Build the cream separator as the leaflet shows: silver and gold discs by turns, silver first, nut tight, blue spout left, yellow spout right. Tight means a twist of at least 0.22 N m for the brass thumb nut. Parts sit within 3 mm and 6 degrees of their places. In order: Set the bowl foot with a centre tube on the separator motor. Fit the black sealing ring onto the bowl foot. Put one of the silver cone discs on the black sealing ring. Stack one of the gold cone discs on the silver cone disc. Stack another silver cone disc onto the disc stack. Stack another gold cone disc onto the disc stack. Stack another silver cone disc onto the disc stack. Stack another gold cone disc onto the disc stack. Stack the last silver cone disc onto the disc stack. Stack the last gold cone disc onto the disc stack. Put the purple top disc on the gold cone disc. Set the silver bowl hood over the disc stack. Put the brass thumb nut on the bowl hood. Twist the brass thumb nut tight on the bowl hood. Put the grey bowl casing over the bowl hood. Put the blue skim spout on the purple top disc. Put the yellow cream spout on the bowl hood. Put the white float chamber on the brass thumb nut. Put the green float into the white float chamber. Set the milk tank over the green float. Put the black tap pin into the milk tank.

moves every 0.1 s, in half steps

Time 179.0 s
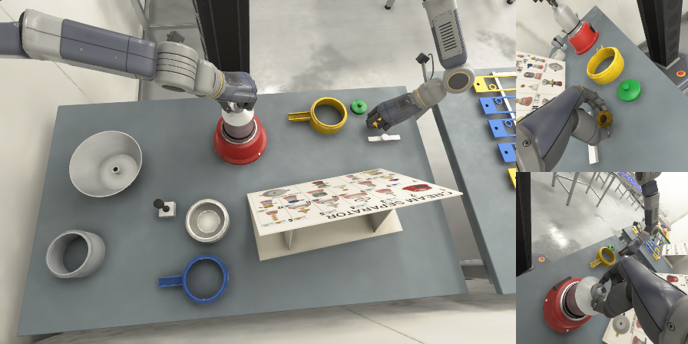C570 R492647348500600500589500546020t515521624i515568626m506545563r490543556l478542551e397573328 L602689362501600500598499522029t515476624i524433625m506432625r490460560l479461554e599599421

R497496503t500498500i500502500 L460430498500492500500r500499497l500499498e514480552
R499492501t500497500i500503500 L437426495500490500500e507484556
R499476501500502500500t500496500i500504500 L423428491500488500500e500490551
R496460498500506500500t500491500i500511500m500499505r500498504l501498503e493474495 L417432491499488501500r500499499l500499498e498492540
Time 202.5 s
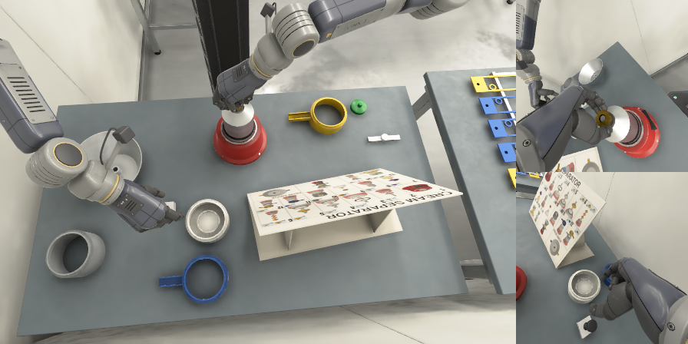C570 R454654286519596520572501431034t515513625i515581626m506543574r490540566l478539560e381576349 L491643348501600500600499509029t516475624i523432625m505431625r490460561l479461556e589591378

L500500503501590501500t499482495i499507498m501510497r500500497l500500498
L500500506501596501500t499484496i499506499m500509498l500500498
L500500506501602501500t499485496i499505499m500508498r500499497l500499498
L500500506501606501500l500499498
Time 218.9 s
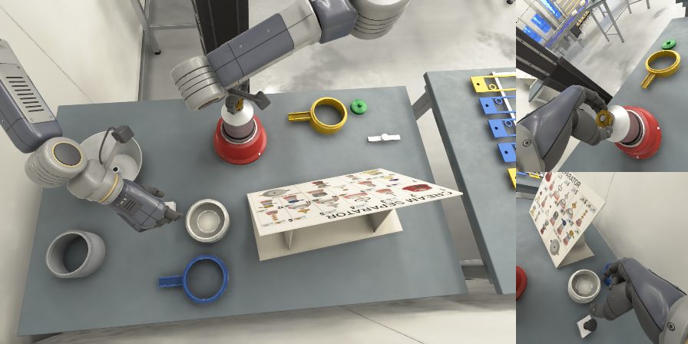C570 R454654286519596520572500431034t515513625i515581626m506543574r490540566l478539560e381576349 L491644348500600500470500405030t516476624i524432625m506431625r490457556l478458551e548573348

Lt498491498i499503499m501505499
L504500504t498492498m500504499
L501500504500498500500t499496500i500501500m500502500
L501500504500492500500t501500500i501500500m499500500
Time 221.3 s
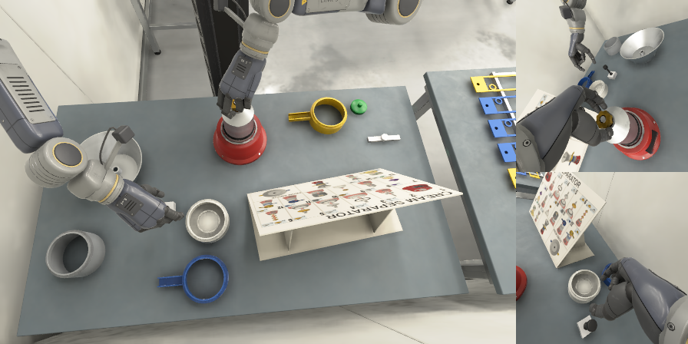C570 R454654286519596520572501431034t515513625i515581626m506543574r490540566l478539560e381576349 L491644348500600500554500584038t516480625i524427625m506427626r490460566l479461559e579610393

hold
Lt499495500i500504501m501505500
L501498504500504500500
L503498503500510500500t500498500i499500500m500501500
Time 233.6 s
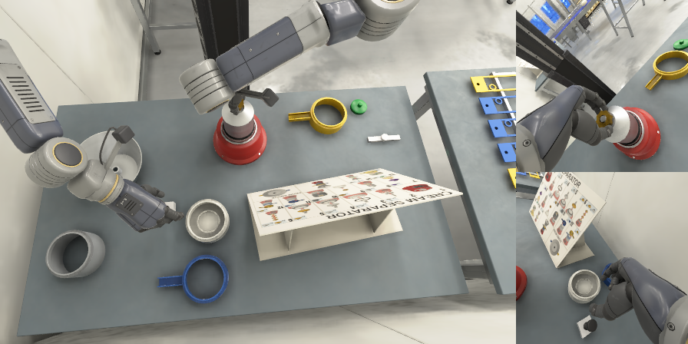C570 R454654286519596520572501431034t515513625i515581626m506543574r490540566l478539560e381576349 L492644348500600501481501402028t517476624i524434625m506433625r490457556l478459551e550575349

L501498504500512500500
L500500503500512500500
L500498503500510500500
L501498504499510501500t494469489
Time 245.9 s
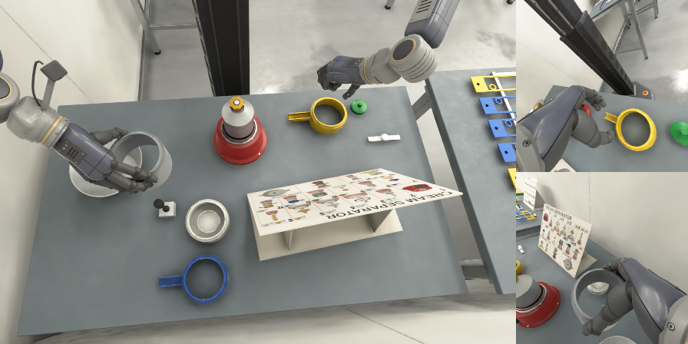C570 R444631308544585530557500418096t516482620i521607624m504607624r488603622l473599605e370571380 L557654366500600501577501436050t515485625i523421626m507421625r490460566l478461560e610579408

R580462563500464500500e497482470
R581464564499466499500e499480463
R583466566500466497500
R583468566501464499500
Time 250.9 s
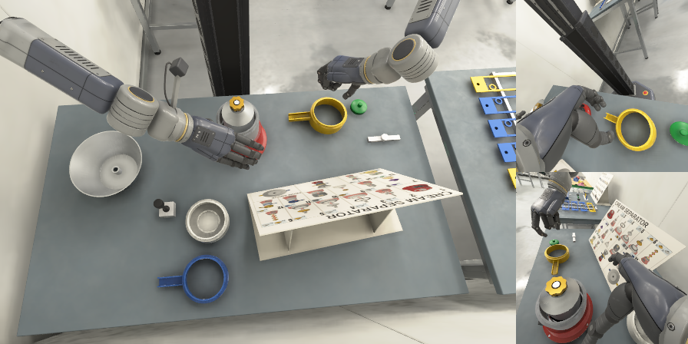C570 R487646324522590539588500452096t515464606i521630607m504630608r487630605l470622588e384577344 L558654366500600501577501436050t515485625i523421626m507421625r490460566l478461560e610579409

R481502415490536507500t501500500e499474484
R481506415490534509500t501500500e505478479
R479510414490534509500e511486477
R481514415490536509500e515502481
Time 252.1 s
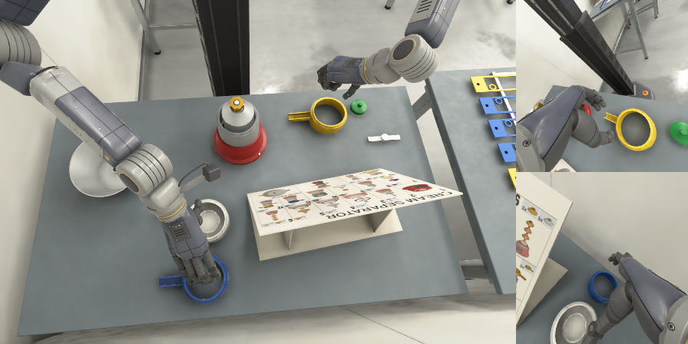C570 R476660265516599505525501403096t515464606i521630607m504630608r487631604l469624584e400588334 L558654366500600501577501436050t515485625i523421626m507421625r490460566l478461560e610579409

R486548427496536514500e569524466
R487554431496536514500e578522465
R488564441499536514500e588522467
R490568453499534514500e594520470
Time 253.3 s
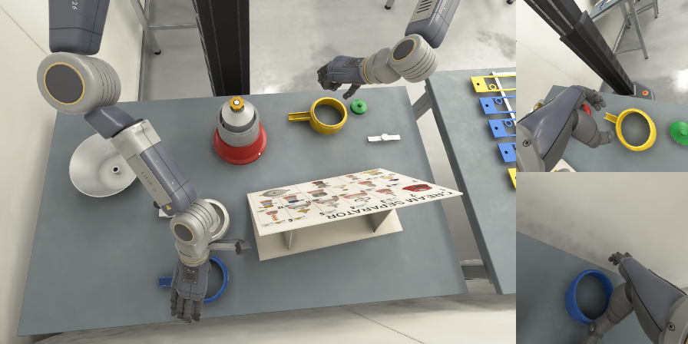C570 R472683245500600501482500402096t515464606i521630607m504630608r487631604l469624584e430595324 L558654366500600501577501436050t515485625i523421626m507421625r490460566l478461560e610579409

R501530501
R500530503
R500522503
R500512503
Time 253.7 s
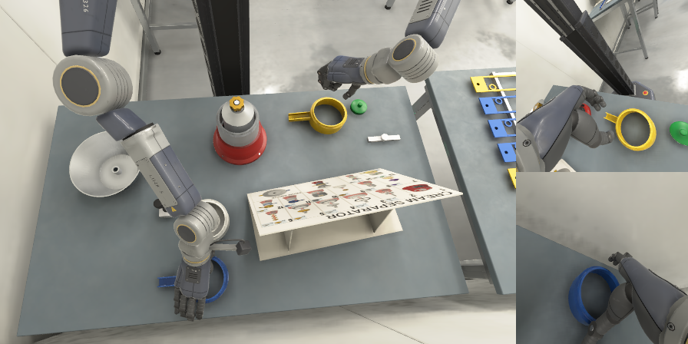C570 R472689244500600500482500402096t515464606i521630607m504630608r487631604l469624584e435597325 L558654366500600501577501436050t515485625i523421626m507421625r490460566l478461560e610579409

hold
hold
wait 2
Rt500507506i500491507m500491507r500492507l502492509
Rt500512510i500487510m500488510r500488510l502489511
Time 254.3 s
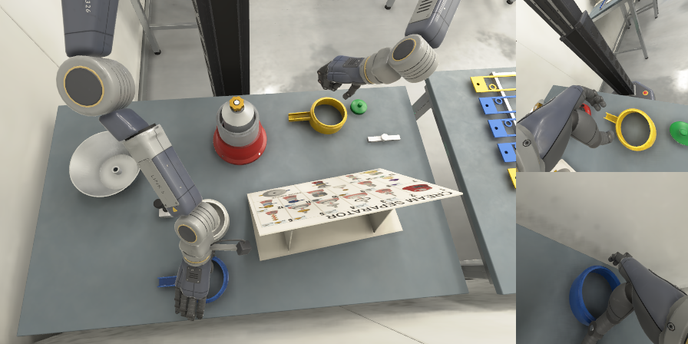C570 R472690244500600500482500402096t515465608i521628609m504629610r487629606l470623586e436598325 L558654366500600501577501436050t515485625i523421626m507421625r490460566l478461560e610579409

Rt500511509i500488510m500488510r500488509l502489511
Rt500508506i500488508m500488508r500488508l501489509
Rt500505503i500487508m500487508r500489507l500489508
Rt500504502i500488506m500488505r500489506
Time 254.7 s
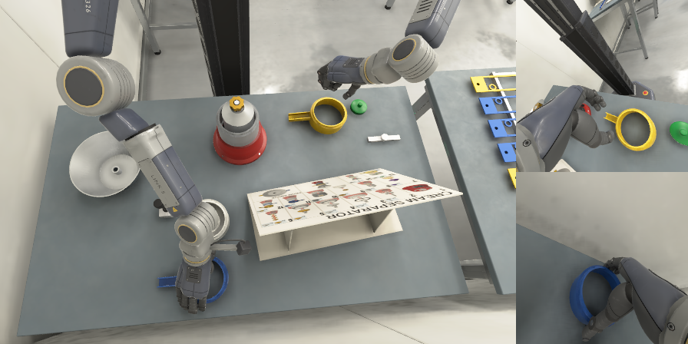C570 R472689244500600500482500402096t515477617i521612621m504612622r487613618l472607600e436598325 L558654366500600501577501436050t515485625i523421626m507421625r490460566l478461560e610579409

Rt500504502i500493503m500495503r500496503
Rt500501501i500496502m500500499r500494502l500498502
Rt500506501i500494502m500499500
Rt500514504i499489503m500495500
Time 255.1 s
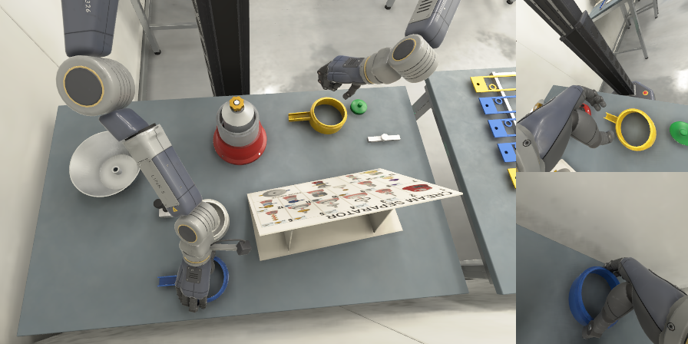C570 R472689244500600500482500402096t515478618i521608623m504608624r487605622l472602604e436598325 L558654366500600501577501436050t515485625i523421626m507421625r490460566l478461560e610579409

Rt501517505i499486504m500493501
Rt500517505i499483505m500490502r500498500l501500500
Rt499518504i500482505m500489502r500495500l500498501
Ri500480506r500497501
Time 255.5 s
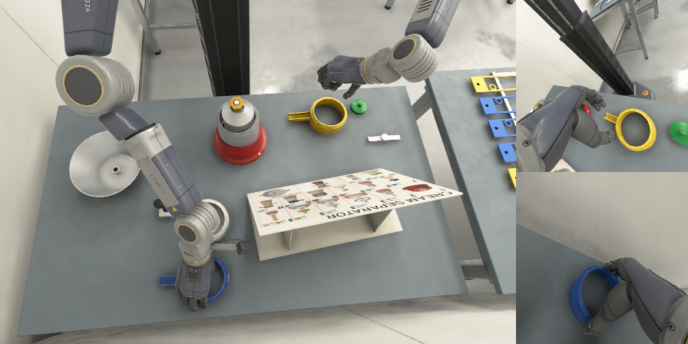C570 R472689244500600500482500402096t517482620i521609623m504607625r487603622l472599605e436597325 L558654366500600501577501436050t515485625i523421626m507421625r490460566l478461560e610579409

Rr500497501
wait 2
Rt497517504r501498500 Lt500502500i500497500m500499500
Lt500514501i500484498m499491500r500500506l501500501
Lt500532495i499468492m499476496r498492527l501500515
Lt498540487i498460485m498459488r495456547l497479541
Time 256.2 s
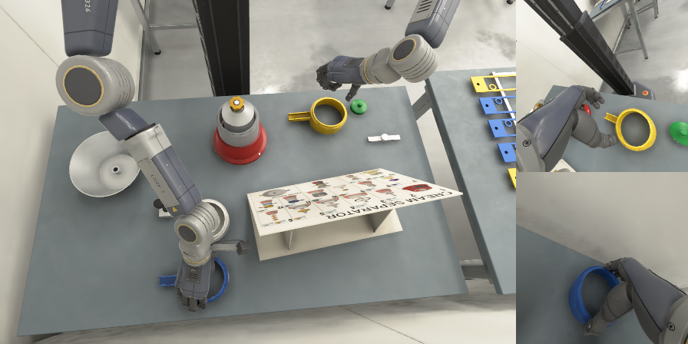C570 R472689244500600500482500402096t516481620i521609623m504607625r488603622l472598605e436597325 L558654366500600501577501436079t515500625i523404623m506410625r492460576l479462564e610579409

Lt498534484i498467484m498462485r494420534l490439539
Rt496518503r500497501 Lt500521486i498481489r499422510l489416506
Lm499488493r503457494l491438485
Lt502504496r503484492l499472481
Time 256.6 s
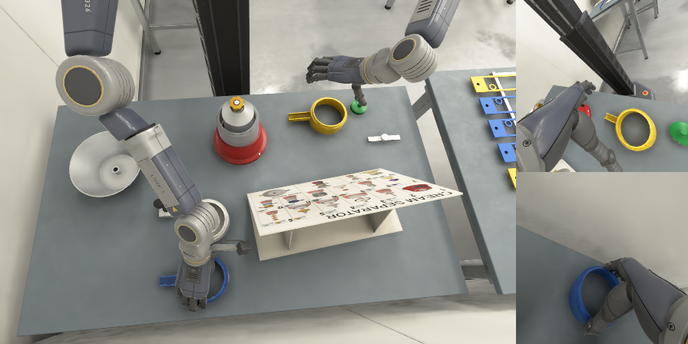C570 R472689244500600500482500402096t516481620i521609623m504607625r487603622l472598605e436597325 L558654366500600501577501436096t514535608i521371608m504372610r486377609l468383592e610579409

Lt501501498i500499499r502492495l501492491
R497492503500496500500t496516503i500481505 L503512503l502497496
R498470504500490500500 L508534506m500500499
R498452504500480500500e451482496 L513556512
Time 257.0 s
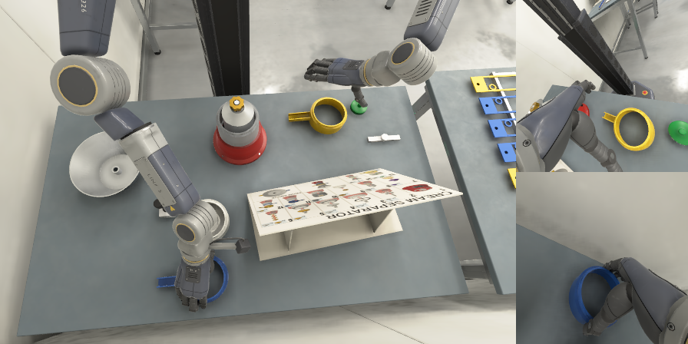C570 R472687245500600500485500401096t515481620i522608623m504607625r487603622l472598605e432597325 L559657367500600501577501436096t515536606i521370607m504370608r488369604l470377586e610580409

R500444508500470500500 L515572516
R501444513500466500500 L513580515e485530498
R502446517501464499500 L511582509e482532492
R503448521501462499500 L508572506497502500500e481532490
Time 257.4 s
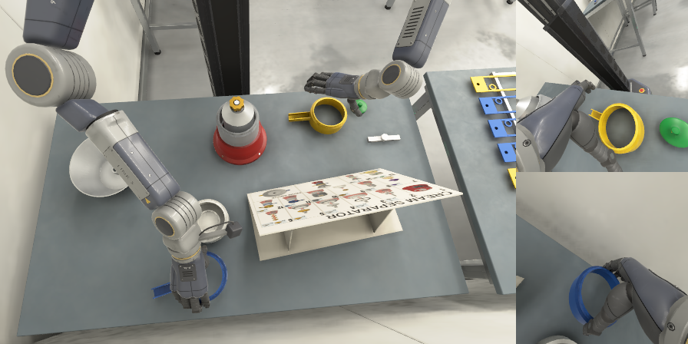C570 R473675247500600500510500400096t515481620i522608623m504607625r487603622l472598605e419592326 L562675369500600501577501436096t515536606i521370607m504370608r488369604l470377586e606587409

R504452526500462500500 L504554504
R504452529500462500500 L500530503
R505454533501464499500 L500512503
R505456536501464499500e463460498 L500502503500500500500
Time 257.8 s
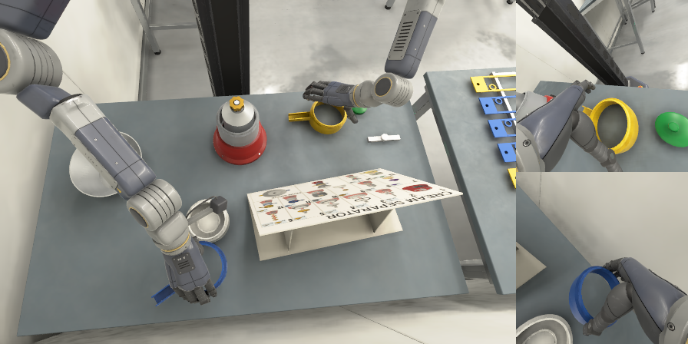C570 R474665253500600500538500407096t515481620i522608623m504607625r487603622l472598605e408586327 L562683370500600500576500435096t515536606i521370607m504370608r488369604l470377586e604591409

R506458537500462500500
R506458537500462500500 L499498501
R506460540500464500500
R508462542500464500500t497515503i499481505m500489501r501497501
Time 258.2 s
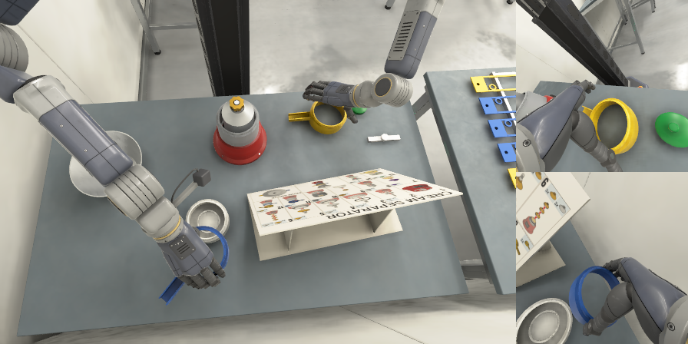C570 R475656261500600499562499422096t515481620i522608623m504607625r487603622l472598605e400578328 L562683370500600500576500435096t515536606i521370607m504370608r488369604l470377586e604591409

R509464543503462500500
R507466544503462500500
R507466544500462500500
R509468546500462500500
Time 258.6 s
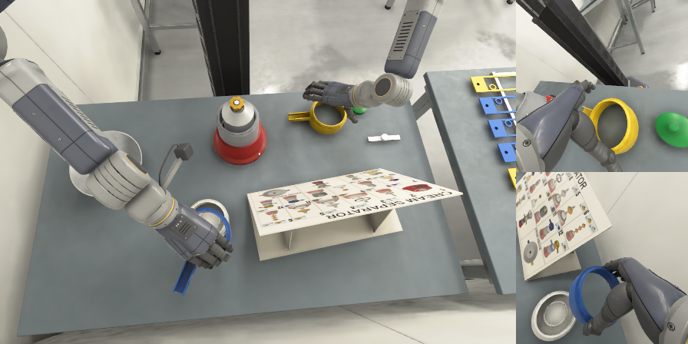C570 R477649270500600500582500443096t515481620i522608623m504607625r488603622l472598605e396574330 L562683370500600500576500435096t515536606i521370607m504370608r488369604l470377586e604591409

R509468546500464500500e488492508
R507470547500464500500e491492505
R507472547500462500500e493498507
R509472549501462499500t498514503e496500504
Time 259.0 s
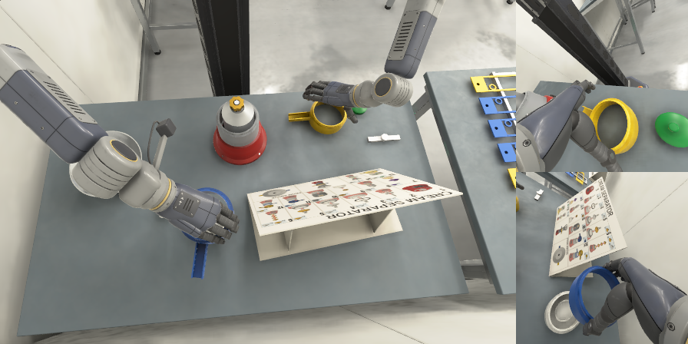C570 R478642280500600500595500469096t515481620i522608623m504607625r488603622l472598605e393573332 L562683370500600500576500435096t515536606i521370607m504370608r488369604l470377586e604591409

R509472549501462499500
R509474549501464501500
R510476550500464500500
R510476550500462500500
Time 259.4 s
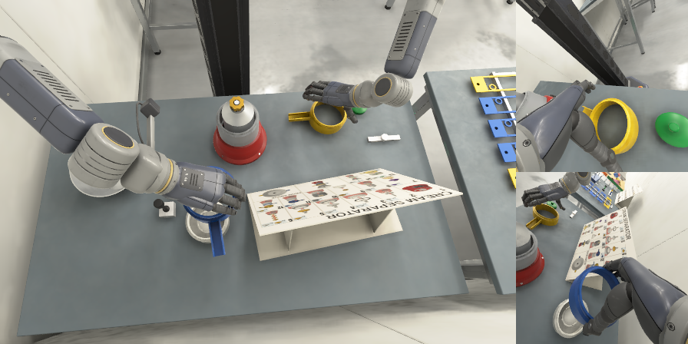C570 R480637291500600500600500497096t515481620i522608623m504607625r488603622l472598605e392573333 L562683370500600500576500435096t515536606i521370607m504370608r488369604l470377586e604591409

R507476550500462500500e505492493
R510476550500464500500e506488489
R510480550501464501500e508490488
R508480551501462501500e511496488
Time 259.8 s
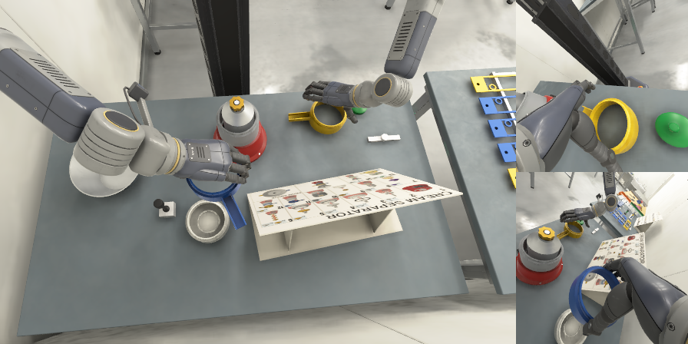C570 R482632302500600500597500525096t515481620i522608623m504607625r488603622l472598605e392571331 L562683370500600500576500435096t515536606i521370607m504370608r488369604l470377586e604591409

R508480551500462500500e509494489
R510480553500464500500e511494488
R508482551500464500500e514494485
R510482553501464499500e515494484
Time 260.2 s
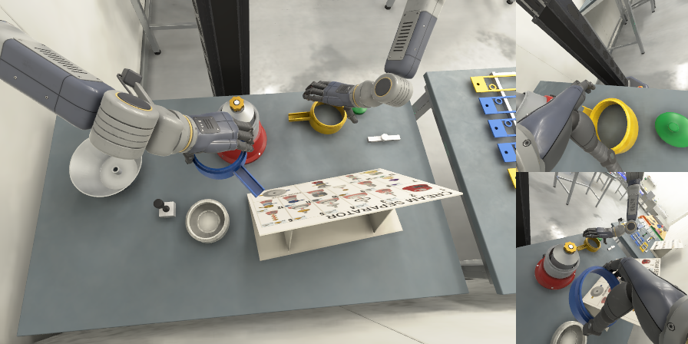C570 R484628313500600500586500552096t515481620i522608623m504607625r488603622l472598605e394569329 L562683370500600500576500435096t515536606i521370607m504370608r488369604l470377586e604591409

R510484553500464500500t498513503r500497501e519496483
R510484553500462500500e521494481
R508486554501462501500e524494479
R508488554501464501500e524492479
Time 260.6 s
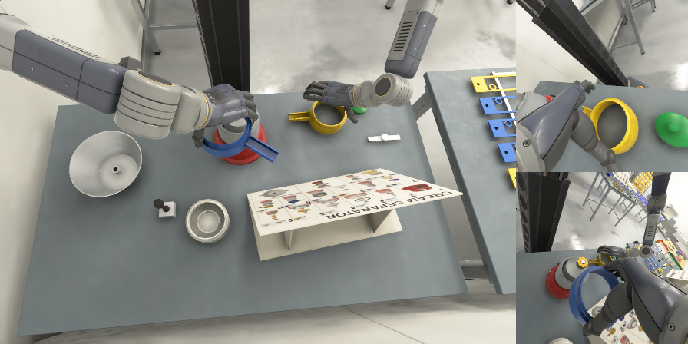C570 R486625324500600500567500574096t515481620i521608623m504607625r487603623l472598605e398568325 L562683370500600500576500435096t515536606i521370607m504370608r488369604l470377586e604591409

R510490556500464500500
R510494556500462500500
R510498556500462500500
R510500553500464500500
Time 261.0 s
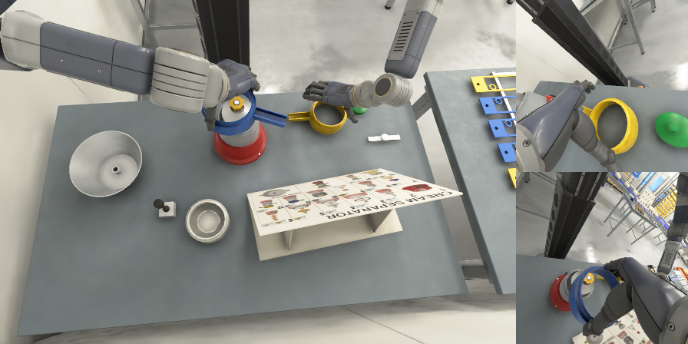C570 R488624336500600500544500590096t515481620i521608623m504607625r487603623l472598605e405568321 L562683370500600500576500435096t515536606i521370607m504370608r488369604l470377586e604591409

R508506551501466499500e538502479
R506514546501468499500
R505520539500470500500
R504530529500470500500t499513503i499481505
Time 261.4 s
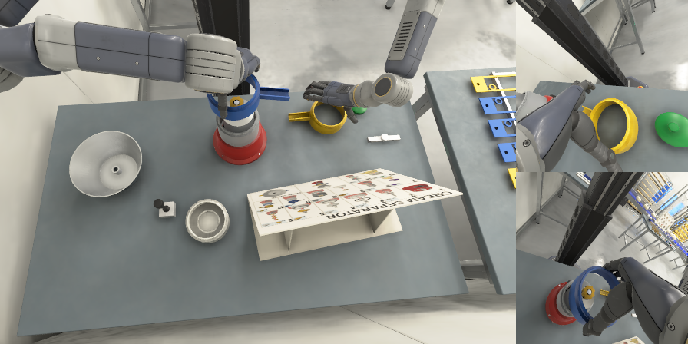C570 R490627346500600500520500598096t515481620i521608623m504607625r487603623l472598605e413569317 L562683370500600500576500435096t515536606i521370607m504370608r488369604l470377586e604591409

R502540517500472500500
R501556510500480500500e529522496
R500574506500490500500e518528502
R499574501e509532508
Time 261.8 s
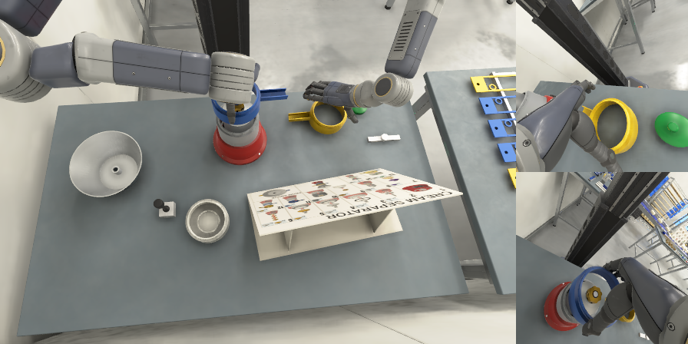C570 R490639348499600500504500600096t516481620i521608623m504607625r487602623l472598605e419574316 L562683370500600500576500435096t515536606i521370607m504370608r488369604l470377586e604591409

R497558503e505528509
R497538503e505518506
R499520501
R500508500
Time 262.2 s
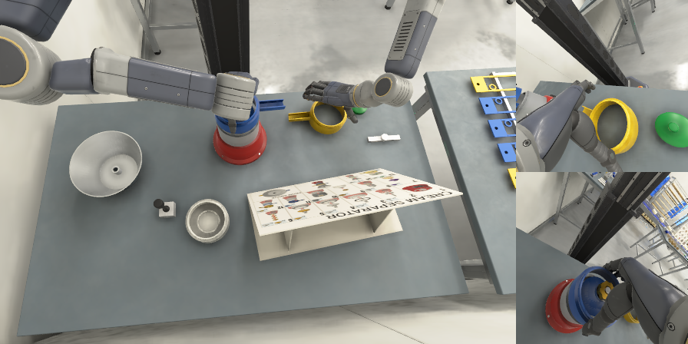C570 R490649348499600500504500600096t516481620i521608623m504607625r487602623l472598605e420579318 L562683370500600500576500435096t515536606i521370607m504370608r488369604l470377586e604591409

hold
hold
Rt497512503
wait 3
L497498500
hold
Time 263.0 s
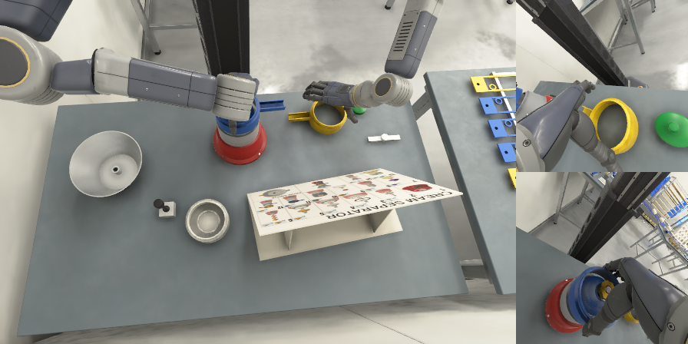C570 R490649348500600500504500600096t516480619i521608623m504606625r487602623l472598605e420579318 L562683369500600500576500435096t515536606i521370607m504370608r488369604l470377586e604591409

hold
hold
R497500503500502500500 L499514501
R498500504500504500500 L499528501499500499500
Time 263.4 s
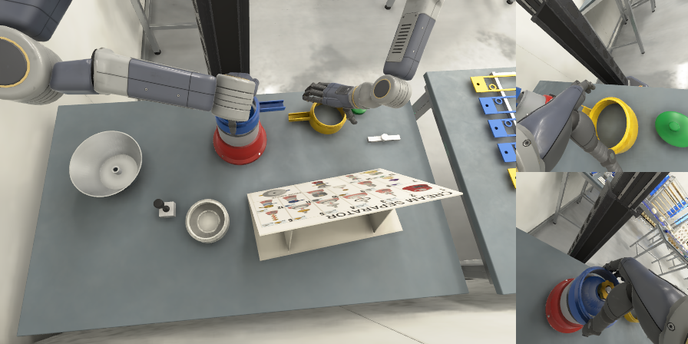C570 R490650348499600500505500600096t516480620i521608623m504606625r487602623l472598605e420579318 L562685369500600500576500436096t515536606i521370607m504370608r488369604l470377586e603592408

R500500503500504500500 L499530501
R499498501500504500500 L500522503
R499500501500504500500 L500512503
R500500503500504500500
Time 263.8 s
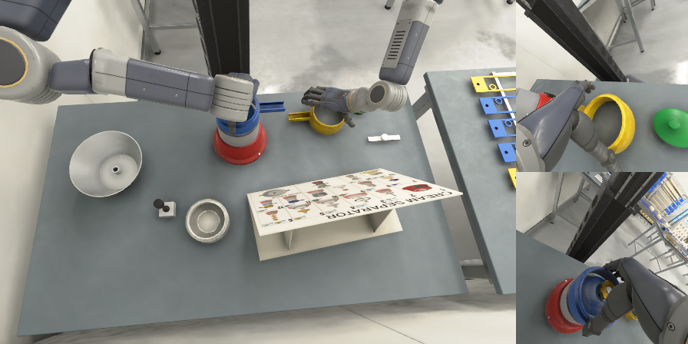C570 R490650348499600501508499600096t516480620i521608623m504606625r487602623l472598605e419580318 L562689369500600500576500435096t515536606i521370607m504370608r488369604l470377586e601594408

R500500503500506500500
R497500503499506499500
R497500503499504499500
R499498501500504500500
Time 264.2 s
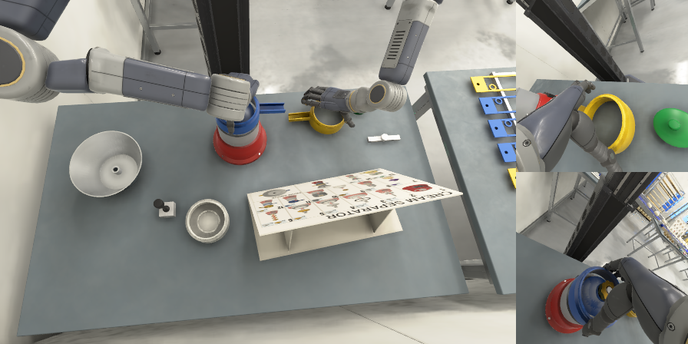C570 R490650349500600500512500599096t516480620i521608623m504606625r487602623l472598605e417580319 L562689369500600500576500435096t515536606i521370607m504370608r488369604l470377586e601594408

R500500503500504500500
R500500503500504500500
R499500501500504500500
R499502501500504500500
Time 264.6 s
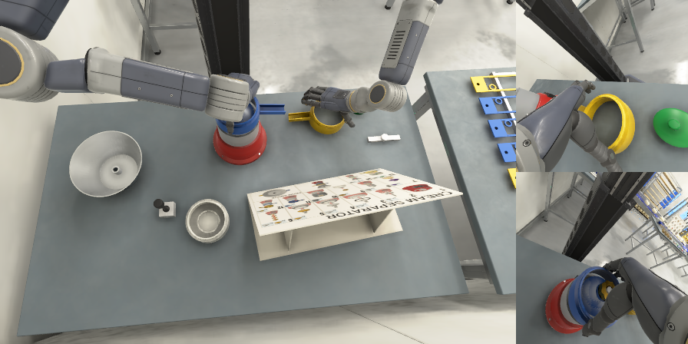C570 R490650349499600500515500599096t516480620i521608623m504606625r487602623l472598605e417580320 L562689369500600500576500435096t515536606i521370607m504370608r488369604l470377586e601594408

R500506503500504500500
R500510503
R499514501
R499514501
